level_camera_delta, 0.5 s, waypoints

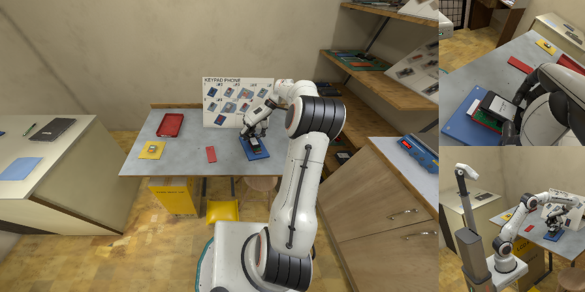R 186 595 563, 3 99 -15, -97 0 -23, 20, tips 24 38 155, 24 95 156, 9 63 92, -14 60 82, -31 58 75. Base. Head 3 49. Camera 650, 0 76 65, 100 0 0

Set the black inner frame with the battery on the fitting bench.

R413491522500499500485t500509497i501493498m500501496r499501497l500501498 B500500500
